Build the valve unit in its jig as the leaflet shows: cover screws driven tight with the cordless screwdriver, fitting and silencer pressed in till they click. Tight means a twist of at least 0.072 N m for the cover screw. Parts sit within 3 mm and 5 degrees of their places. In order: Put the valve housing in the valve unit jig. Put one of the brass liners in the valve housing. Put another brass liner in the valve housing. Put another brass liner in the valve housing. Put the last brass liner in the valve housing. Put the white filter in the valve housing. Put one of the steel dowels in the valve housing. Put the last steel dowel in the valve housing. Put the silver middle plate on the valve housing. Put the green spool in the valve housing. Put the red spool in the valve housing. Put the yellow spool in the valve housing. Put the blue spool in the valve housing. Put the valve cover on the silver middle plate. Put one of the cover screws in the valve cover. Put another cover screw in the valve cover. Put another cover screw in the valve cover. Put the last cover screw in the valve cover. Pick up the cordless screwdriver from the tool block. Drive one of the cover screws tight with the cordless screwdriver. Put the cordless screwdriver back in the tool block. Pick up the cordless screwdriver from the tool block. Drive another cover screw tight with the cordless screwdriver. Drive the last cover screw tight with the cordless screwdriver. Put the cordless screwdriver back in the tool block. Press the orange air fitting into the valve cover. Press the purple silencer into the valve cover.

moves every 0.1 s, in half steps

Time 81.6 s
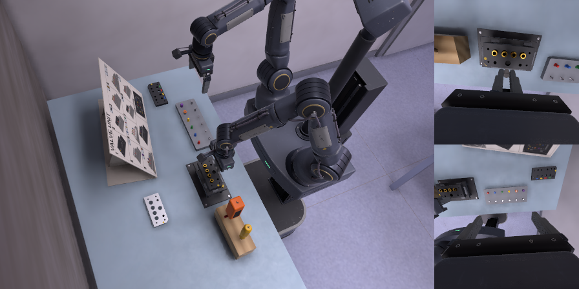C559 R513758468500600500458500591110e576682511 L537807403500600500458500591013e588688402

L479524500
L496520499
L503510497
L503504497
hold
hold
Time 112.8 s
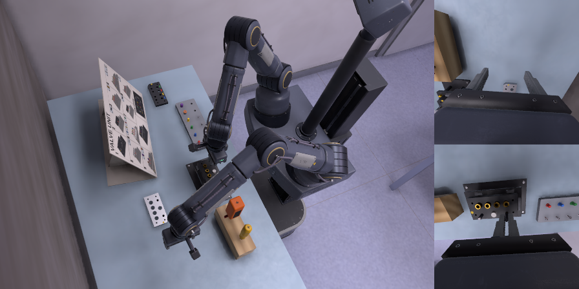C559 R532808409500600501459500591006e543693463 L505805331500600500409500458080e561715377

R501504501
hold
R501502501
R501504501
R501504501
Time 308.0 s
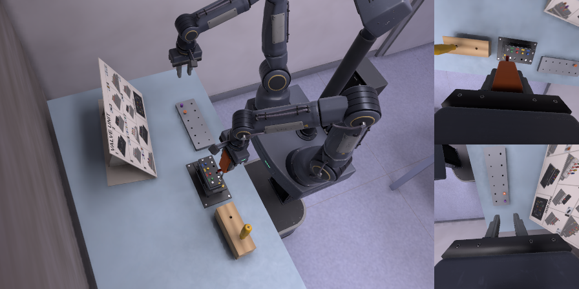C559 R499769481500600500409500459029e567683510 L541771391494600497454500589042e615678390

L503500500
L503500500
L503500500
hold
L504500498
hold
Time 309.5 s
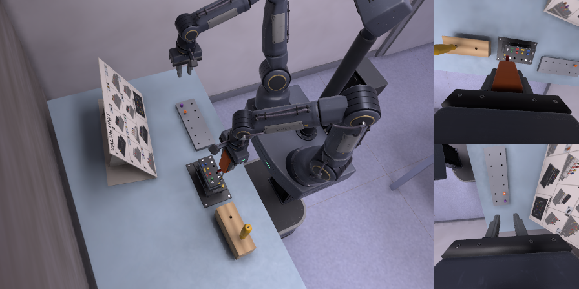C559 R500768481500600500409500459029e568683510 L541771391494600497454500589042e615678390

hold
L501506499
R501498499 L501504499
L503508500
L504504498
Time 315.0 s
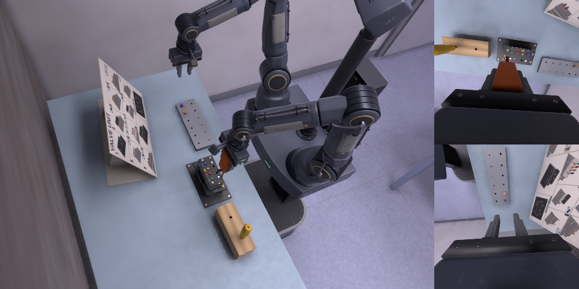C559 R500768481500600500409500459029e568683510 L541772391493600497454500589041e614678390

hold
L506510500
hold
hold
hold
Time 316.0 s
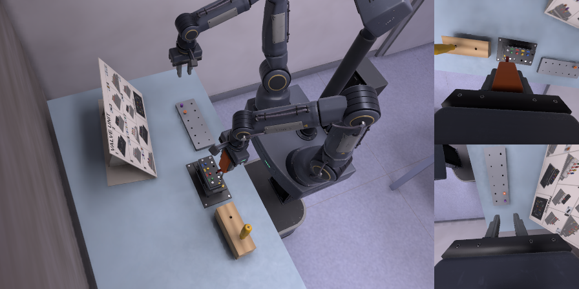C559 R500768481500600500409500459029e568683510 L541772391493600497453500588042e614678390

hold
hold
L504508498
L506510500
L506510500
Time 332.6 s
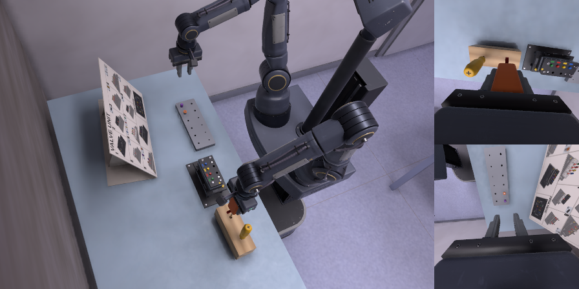C559 R500768481500600500409500459029e568683510 L551788358497600499455500589043e610680379

L503508500e493502499
L501508501
L501508501
L501508501
L500508500
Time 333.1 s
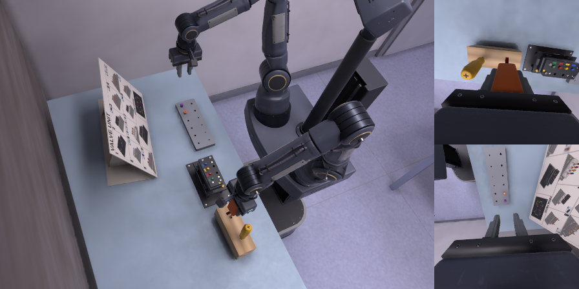C559 R500768481500600500409500459029e568683510 L551791358497600499455500589043e608681379

L500508500
L500508500
L501508501
L501508501
L501508501
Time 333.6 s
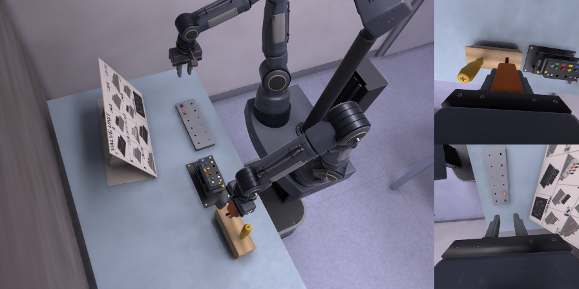C559 R500768481500600500409500459029e568683510 L551794358497600499454500589042e605682379

L501506499
L503506500
L503506500
L501508501
L500508500
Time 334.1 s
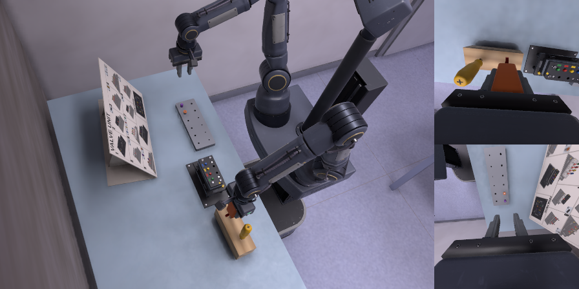C559 R500768481500600500409500459029e568683510 L551796358497600499455500589042e603682379

L500506500
L501504501
L501502501
L501502501
L500500500
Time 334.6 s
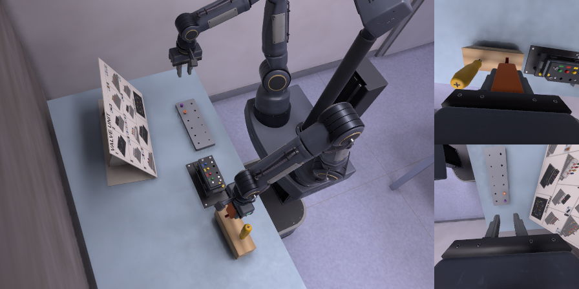C559 R500768481500600500409500459029e568683510 L551798358497600499455500589042e602683379

L500500500
L501500499
L501502499
hold
L500500500
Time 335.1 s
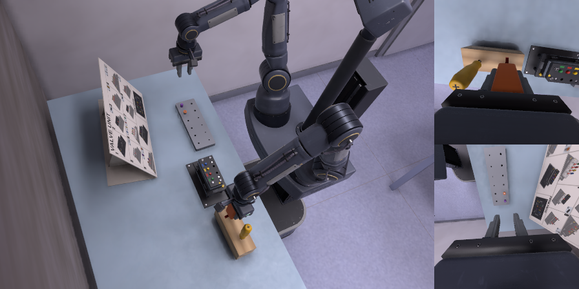C559 R500768481500600500409500459029e568683510 L550799358497600499455499589042e601683378

L500500500
L501502501
L501502501
L500502500
hold
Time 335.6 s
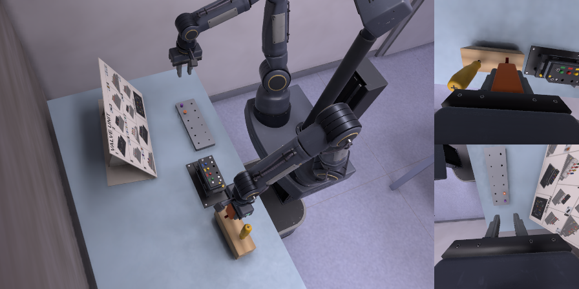C559 R500768481500600500409500459029e568683510 L550800358497600499455500589042e600683378

L503496500
hold
hold
hold
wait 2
L501498501499500501514
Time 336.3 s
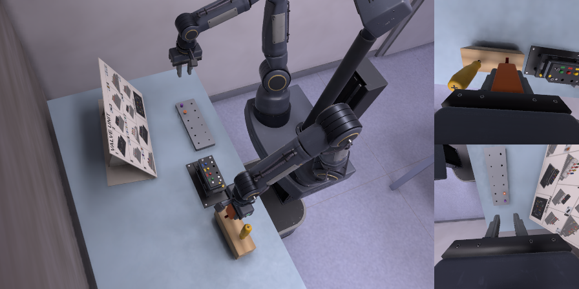C559 R500768481500600500409500459029e568683510 L550800358497600499455499589042e601683378

hold
hold
hold
hold
L503498500
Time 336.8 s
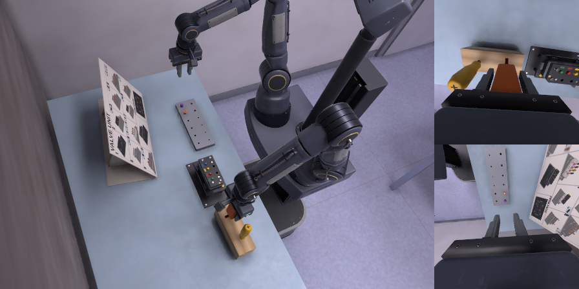C559 R500768481500600500409500459029e568683510 L550799358496600499455500589056e601683379

hold
hold
hold
L503496500
L503490500501500499500
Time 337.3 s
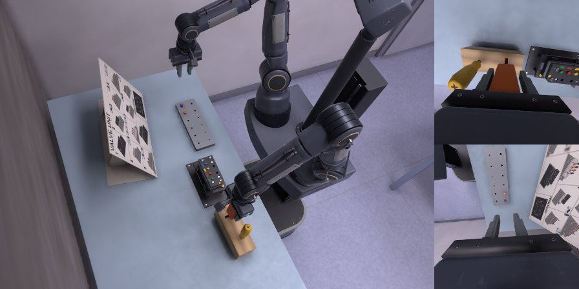C559 R500768481500600500409500459029e568683510 L550799358496600499455500589056e601683379

L506484500
L506478500500500497500
L506476500500500497500
L506478500501500496500
L506482500
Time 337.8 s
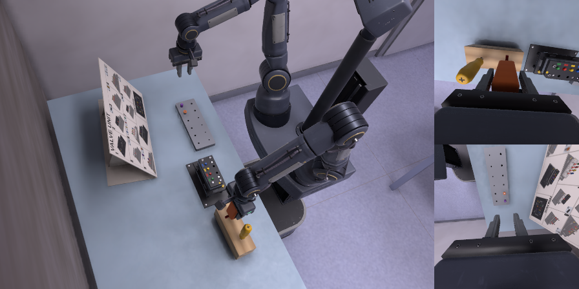C559 R500768481500600500409500459029e568683510 L551794358499600499455500589056e604682379

L503486500
hold
hold
hold
L501498501500500500496
L504498501500498503493
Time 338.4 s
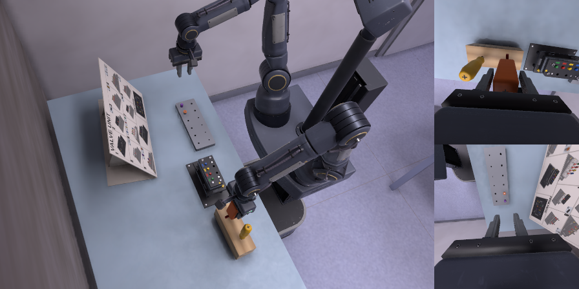C559 R500768481500600500409500459029e568683510 L551792358500600500454500589056e606682379

hold
L506498500499498501500
L504498501
hold
hold
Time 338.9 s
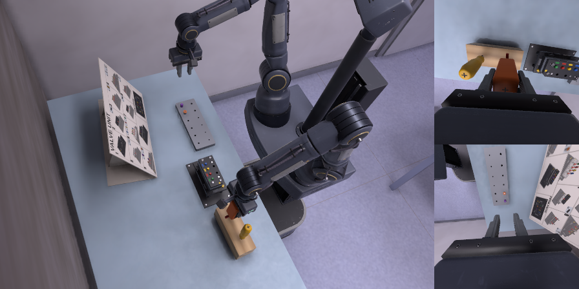C559 R500768481500600500409500459029e568683510 L552792358498600499453500588049e607681379

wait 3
L503500500500500500460
L503500500500500500460
L503500500500500500460
hold
hold
L503498500500498500490
L501498499500498500490
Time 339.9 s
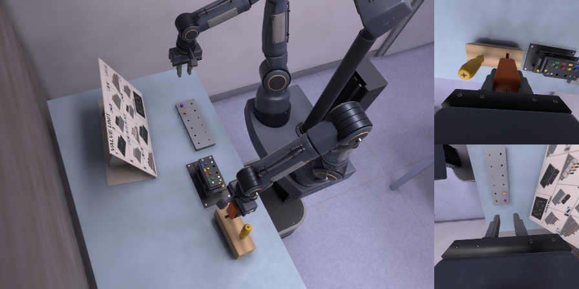C559 R499768481500600500409500459029e568683510 L552792358498600499453500588042e607681379

L503498500500500500490
hold
L503498500
hold
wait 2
L504486498
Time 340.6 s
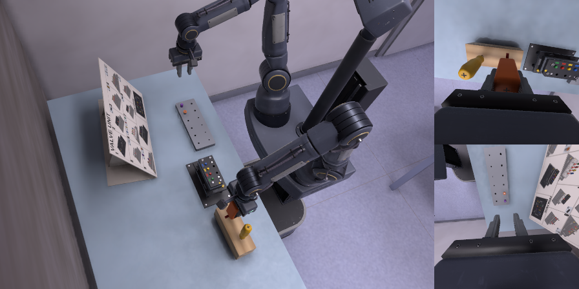C559 R500768481500600500409500459029e568683510 L552792358498600500453499588042e607681379

L504472498
L506454500
L504438501
L504428501
L503426500
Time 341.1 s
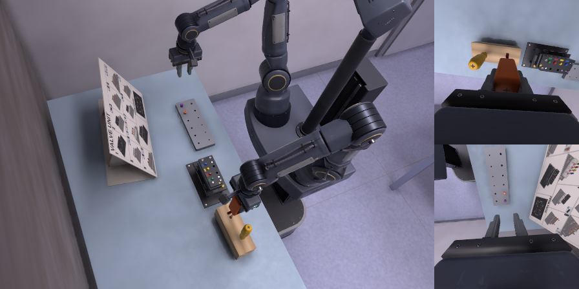C559 R500768481500600500409500459029e568683510 L552780359498600499453500588042e616679378

L501428501
L497428503500502500500
L495430509
L492434515501502499500
L483450531
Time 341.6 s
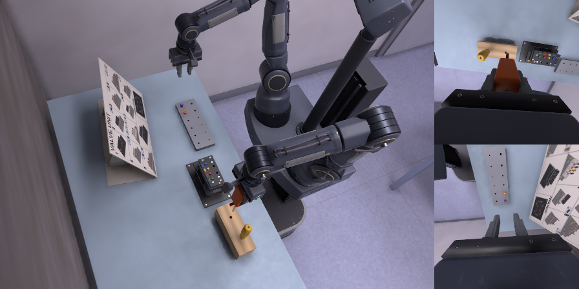C559 R500768481500600500409500459029e568683510 L551762360499600500454500589042e624679376

L475470548
L470486557
L470494559e470498533
L470496559
L470496559
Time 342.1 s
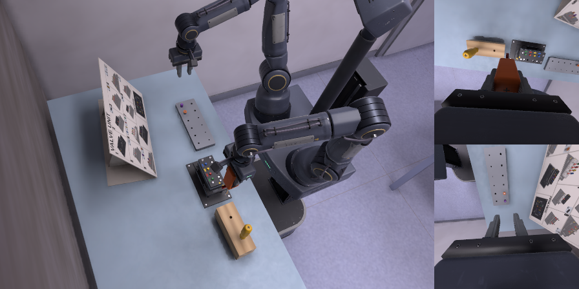C559 R499768481500600500409500459029e568683510 L543758374499600500454500589042e618678383

L469498561
L470500559
L470496559
L469494561
L469496561
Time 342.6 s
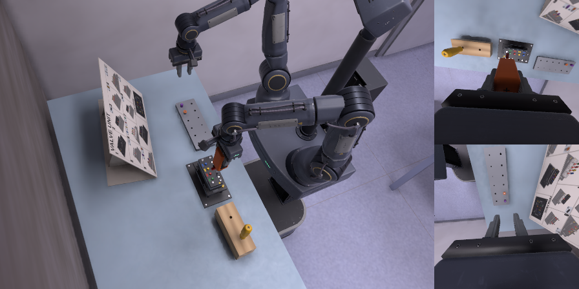C559 R499768481500600500409500459029e568683510 L534758390499600500454500589042e610679390

L470498559500500500500
L470498559
L470500557
L470506557
L473512551
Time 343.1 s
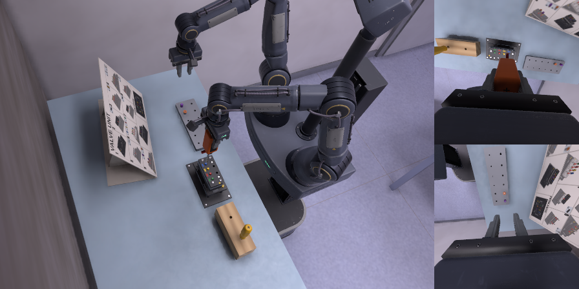C559 R499768481500600500409500459029e568683510 L525759406500600500454500589042e601682399

L485520532
L496522510
L504514498
hold
hold
